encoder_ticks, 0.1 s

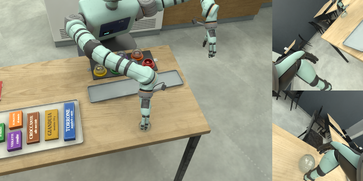R joints 123 33 -97 42 -128 89 -132, 790 -143 856, 0 0 -100, 82 -57 0, 72, tips 13 -3 105, 18 82 105, 3 82 106. L joints 117 100 -80 105 117 -72 40, 597 339 930, 0 0 -100, -97 26 0, 72, tips 13 3 104, 17 -81 106, 4 -81 106. Torso joints 73. Base. Camera 1335 -523 1822, -56 33 -76, 48 88 3
3452,2418,943,2525,595,3061,545,72,13,-3,105,18,82,105,3,82,106,3382,3184,1142,3243,3381,1224,2501,72,13,3,104,17,-81,106,4,-81,106,73,0,0,2048

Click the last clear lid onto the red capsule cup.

3444,2414,943,2520,595,3053,549,72,13,-3,105,18,82,105,3,82,106,3382,3183,1142,3243,3381,1224,2501,72,13,3,104,17,-82,105,4,-82,106,73,0,0,2048
